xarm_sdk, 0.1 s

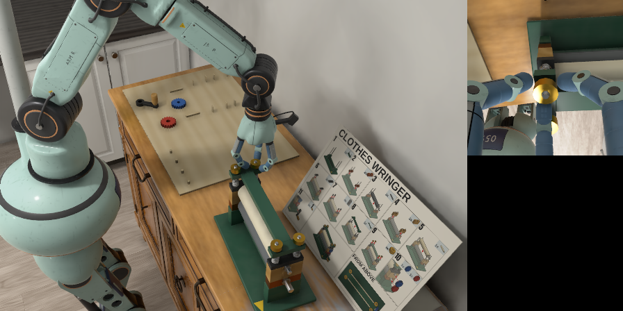R 410 -273 214, 0 0 -100, -64 -77 0, 30, tips 0 -23 146, 19 12 146, -21 10 146. Base. Camera -50 -1070 1061, 33 67 -67, 90 -44 1
arm.set_servo_cartesian([409.9, -272.8, 214.0, 180.0, 0.1, -39.4])
arm.set_gripper_position(177)
arm.move_thumb(0.0, -22.7, 145.6)
arm.move_index(19.3, 11.6, 145.7)
arm.move_middle(-20.7, 10.4, 146.1)
base.move(0.0, 0.0, 0.0)

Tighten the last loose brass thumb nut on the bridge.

arm.set_servo_cartesian([409.5, -273.7, 214.0, 180.0, 0.1, -9.9])
arm.set_gripper_position(200)
arm.move_thumb(0.0, -24.4, 146.6)
arm.move_index(21.6, 12.2, 146.8)
arm.move_middle(-21.7, 12.4, 147.1)
